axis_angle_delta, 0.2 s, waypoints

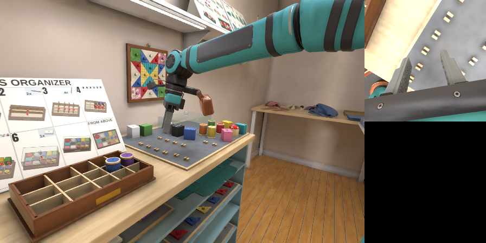R 606 -272 959, 17 13 -98, 42 -90 -5, 48. Camera 365 355 1136, 27 -94 -22, -96 -28 4

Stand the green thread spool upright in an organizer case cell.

position: -1.8 -6.7 0.1; rotation: -0.14 0.43 -0.89 5.6; gripper: 5.1
